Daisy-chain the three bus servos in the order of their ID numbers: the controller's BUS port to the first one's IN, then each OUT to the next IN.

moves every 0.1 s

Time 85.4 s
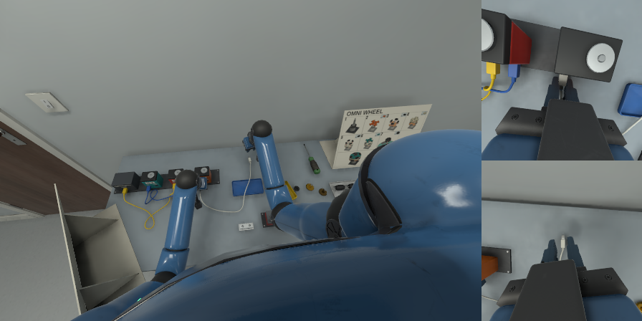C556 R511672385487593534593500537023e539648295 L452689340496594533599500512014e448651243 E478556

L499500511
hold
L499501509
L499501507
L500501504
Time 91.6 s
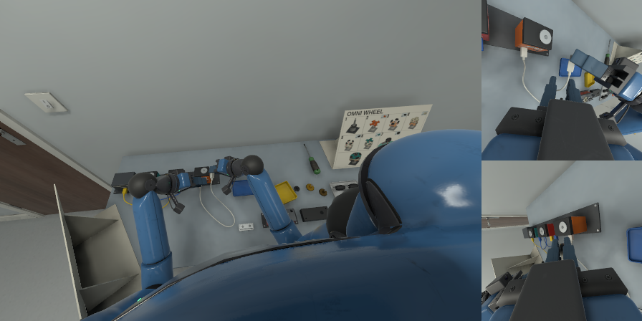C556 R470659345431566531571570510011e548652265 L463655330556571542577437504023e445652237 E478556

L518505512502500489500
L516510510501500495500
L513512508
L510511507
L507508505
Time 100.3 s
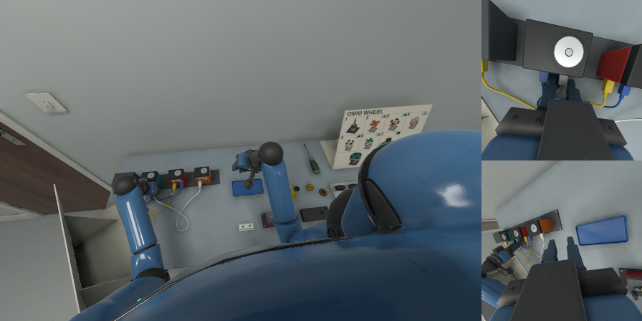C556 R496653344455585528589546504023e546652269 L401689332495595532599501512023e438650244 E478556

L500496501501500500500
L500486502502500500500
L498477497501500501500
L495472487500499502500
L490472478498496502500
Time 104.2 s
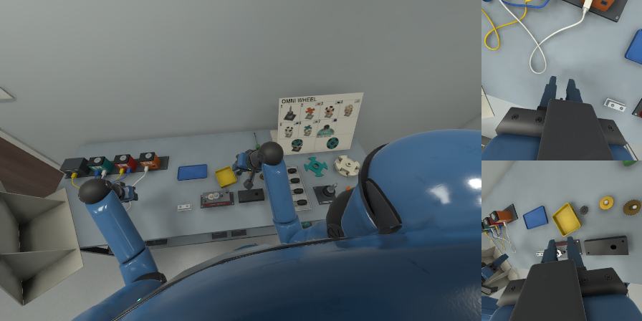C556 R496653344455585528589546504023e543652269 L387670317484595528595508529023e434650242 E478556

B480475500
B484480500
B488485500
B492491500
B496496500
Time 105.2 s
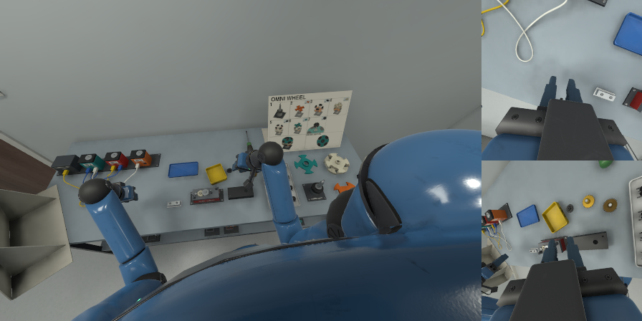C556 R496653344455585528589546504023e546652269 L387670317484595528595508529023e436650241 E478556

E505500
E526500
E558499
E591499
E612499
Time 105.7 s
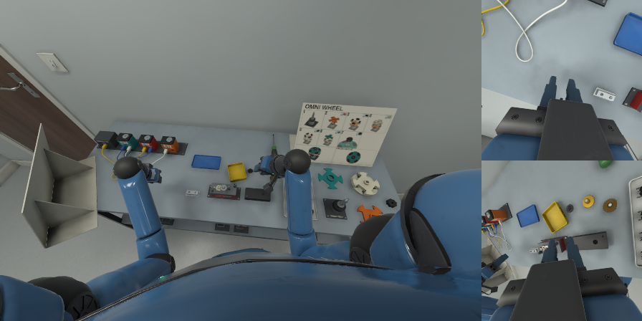C556 R526653341464585539587546480023e554652256 L414670344492595531600507503023e441650258 E494556

E617499
E603499
E573499
hold
hold
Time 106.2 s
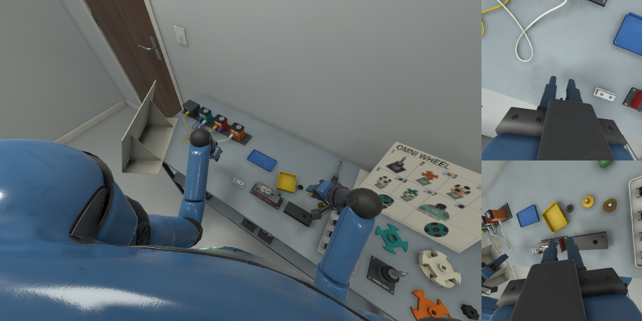C555 R569653320485585551570546445023e558653231 L469670371506595531591508459023e457651282 E519556

hold
hold
hold
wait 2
L488493506501499501513
L475484514501497502500
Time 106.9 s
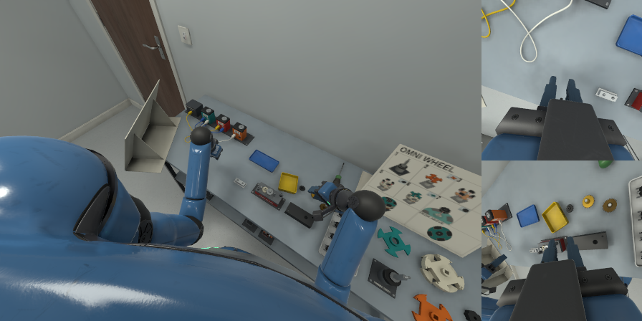C555 R570653320485585551569546444023e557653231 L467668374505595532591509460023e457650284 E520556

L465477520502496503500
L457473524502496504500
L453471526502495504500
L453470526503495504500
L453468525504495504500
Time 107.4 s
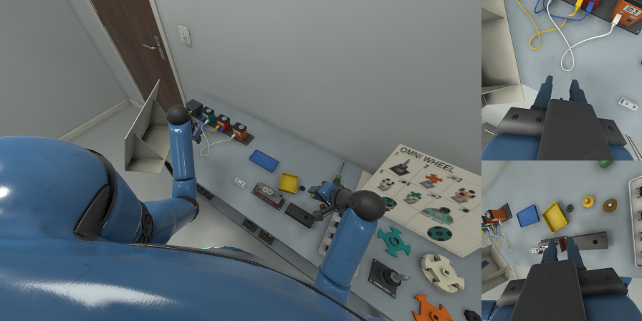C555 R570653320485585551569546444023e558653231 L443653387496593536593517468036e452645299 E520556

L453467525504495504500
L453467524505495505500
L454466523506495506500
L454464522507494507500
L453463522508494508500
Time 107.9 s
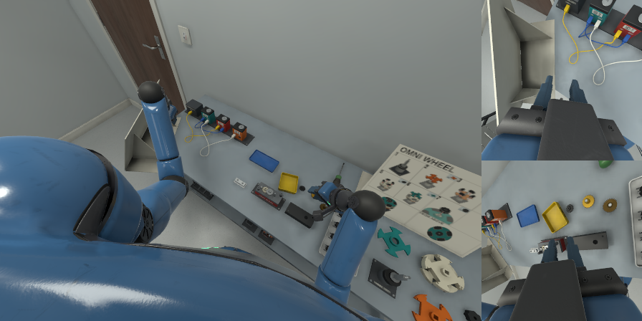C555 R570653320485585551569546444023e558653231 L416634400482587545594529480036e443636314 E520556

L454465521510495510500
L456468520511495511500
L462477519511495511500
L468486517511496510500
L478497511507498506500
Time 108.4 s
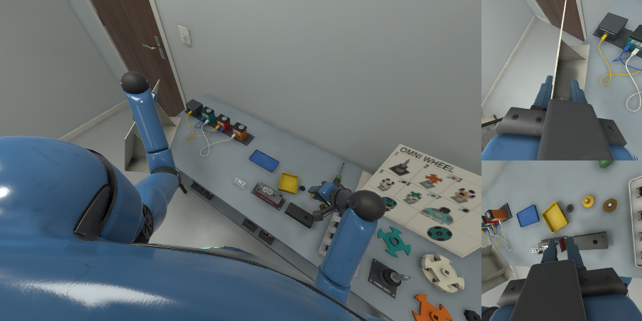C555 R570653320485585551569546444023e558653231 L395621410463573558587548495036e436631320 E520556

L488504507504499503500
L495505504
hold
hold
hold
L495509503
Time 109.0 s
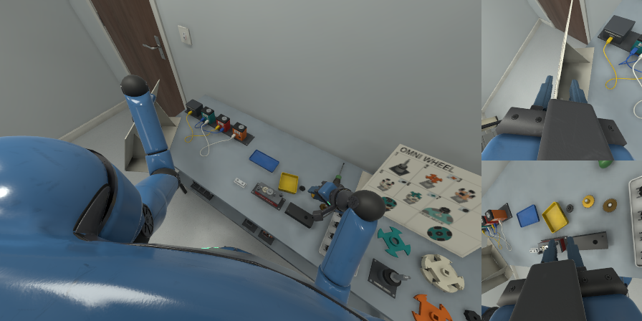C555 R570653320485585551569546444023e558653231 L392622411461571559587550497036e436632318 E520556

L489519507
L487522509
L488520508
L492515505
L496508503
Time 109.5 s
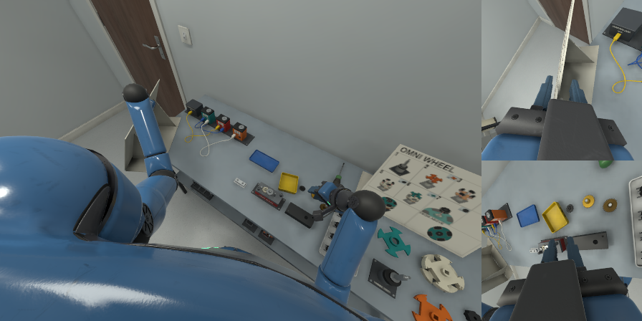C555 R570653320485585551569546444023e558653230 L387633415461571559587550497036e434632317 E520556

L498503501
hold
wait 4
L500499499
hold
hold
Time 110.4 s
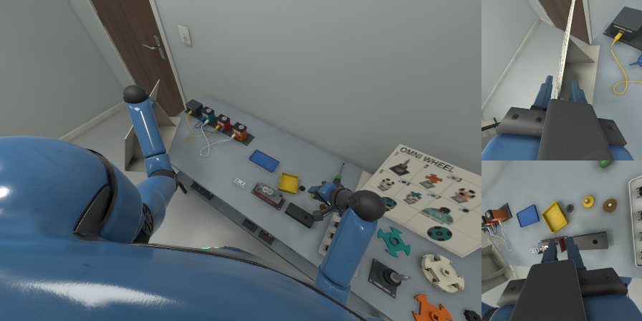C555 R570653320485585551569546444023e558653231 L386633415461571559587550497036e434633317 E520556

hold
L500500500500500500464
hold
hold
hold
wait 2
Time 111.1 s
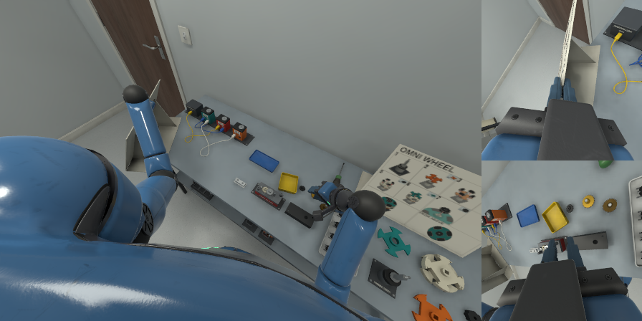C555 R570653320485585551569546444023e558653231 L386633415461571559587550497007e434632317 E520556

hold
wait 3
L510500496500492500500
L522500491500484500500
L531500491500479500500
L535500493500477500500
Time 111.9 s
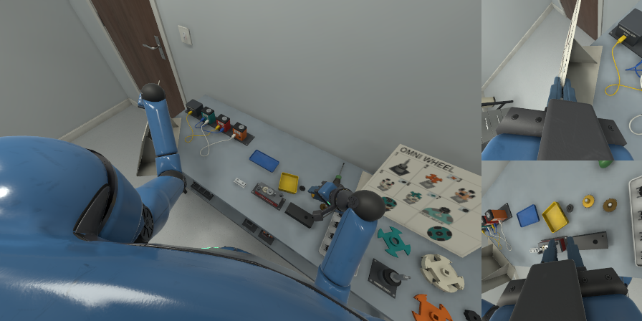C555 R570653320485585551569546444023e558653231 L396633412448571548585550518007e441634318 E520556

L538500499500477500500
L539500504500477500500
L540500507500478500500
L540500509500480500500
L540500511500480500500
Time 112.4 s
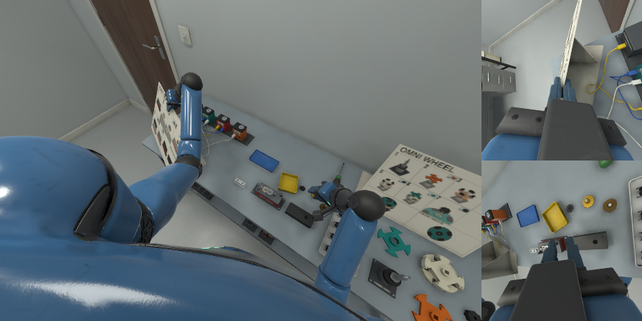C555 R570653320485585551569546444023e558653231 L418633415433571522570550551007e455626328 E520556

L539500512500481500500
L535501511500483500500
L529501508500486500500
L517502504500492500500
L505502501500497500500
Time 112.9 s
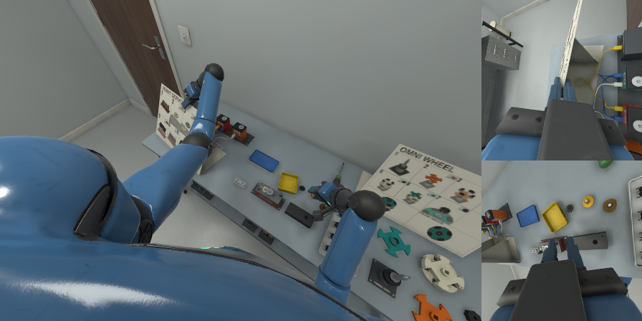C555 R570653320485585551569546444023e557653231 L432633420430571505555550567007e464611340 E520556

hold
hold
L500500501500500500500
hold
hold
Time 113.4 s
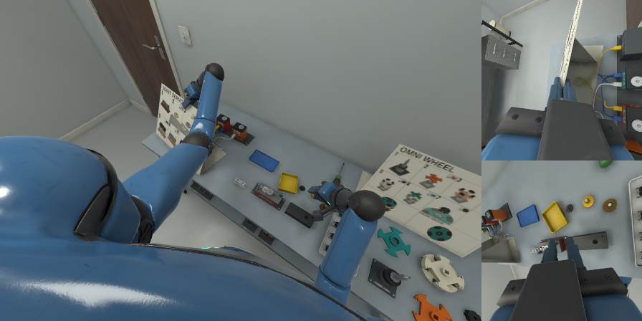C555 R570653320485585551569546444023e558653231 L432633420430571505555550567007e464610340 E520556

hold
hold
L500500500
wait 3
L500500500500500500538
hold
hold
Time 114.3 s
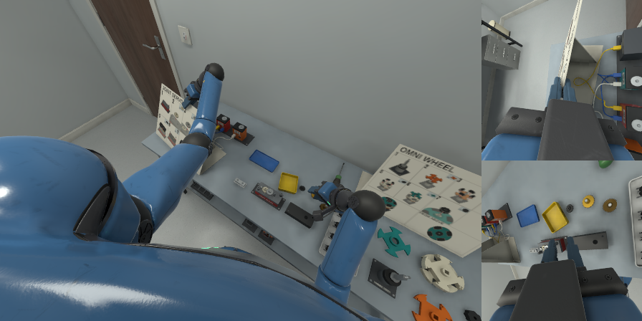C555 R570653320485585551569546444023e558653231 L432633420430571505555549567009e464611340 E520556

hold
hold
hold
L501498500
L505491501
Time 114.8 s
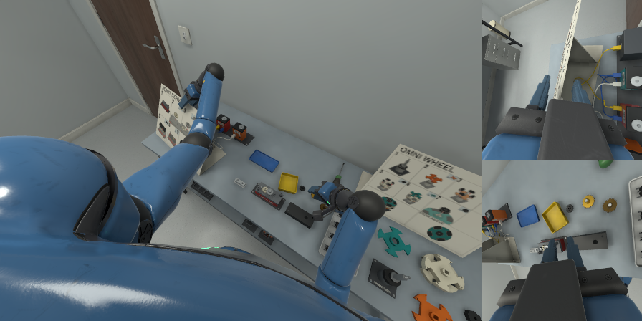C555 R570653320485585551569546444023e558653231 L433633420430571505555550567045e464610340 E520556

L510483503
L514477504
L516475505500500499500
L515478505502501495500
L513482504504502491500
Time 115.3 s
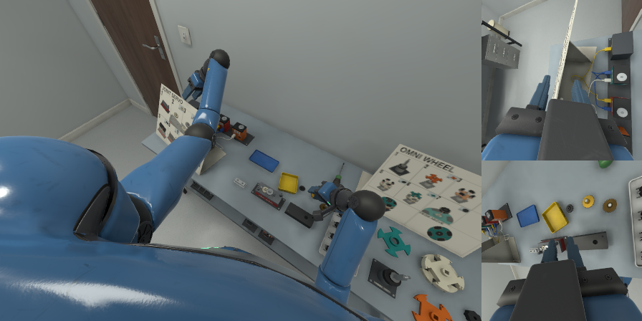C555 R570653320485585551569546444023e557653231 L440622423432573506557547567045e467603344 E520556

L508488503504502491500
L504493502503501495500
L502496500498499505500
L501495499494497512500
L502497500496498509500
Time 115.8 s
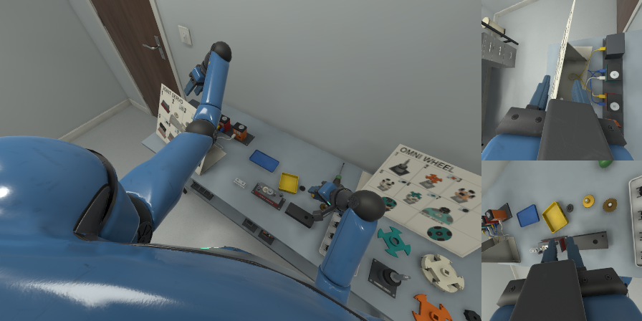C555 R570653320485585551569546444023e558653231 L443618423432573506557547567045e470600345 E520556

hold
L499499499500500501500
hold
hold
hold
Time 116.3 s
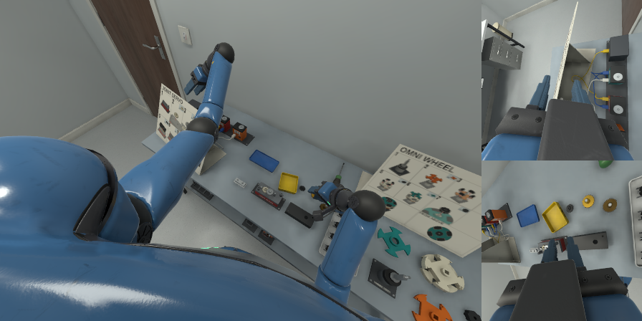C555 R570653320485585551569546444023e558653231 L443617423429571505555550567045e470599345 E520556

L501500500
hold
hold
hold
hold
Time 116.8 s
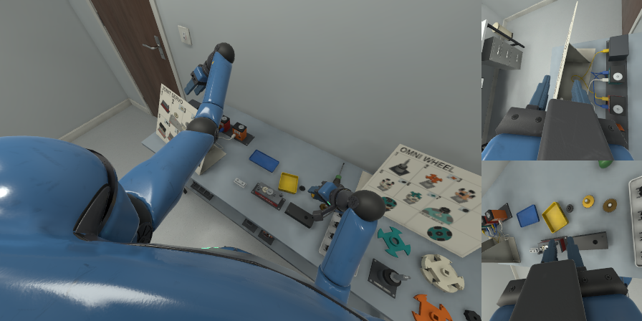C555 R570653320485585551569546444023e558653231 L443617423429571505555550567045e470599345 E520556

hold
L500500500
hold
hold
hold
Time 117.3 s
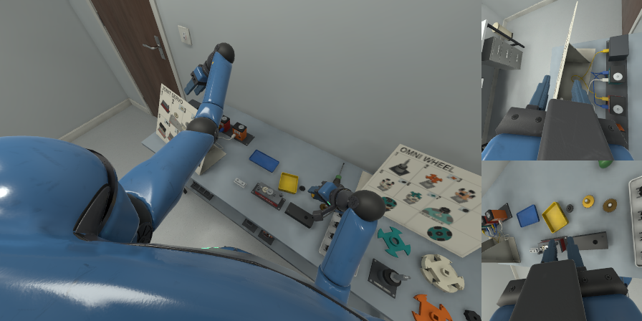C555 R570653320485585551569546444023e558653231 L443617423429571505555550567045e470599345 E520556

done
